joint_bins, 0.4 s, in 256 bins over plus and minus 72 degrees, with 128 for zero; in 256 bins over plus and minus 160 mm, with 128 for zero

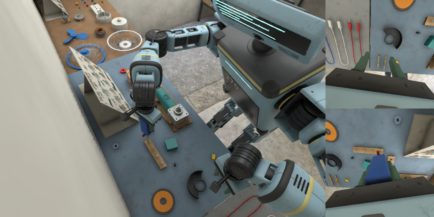R joints 117 10 -84 76 90 -96 40, 543 -12 182, 0 0 -100, 44 -90 0, 42. L joints 119 70 -88 131 -86 93 -119, 375 301 167, 0 0 -100, 1 -100 0, 56. Torso joints 417. Base. Camera 662 385 861, -25 -54 -81, -92 39 3

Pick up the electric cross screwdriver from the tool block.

128 128 128 128 128 128 128 74 128 128 128 128 128 128 128 130 128 128 128 128
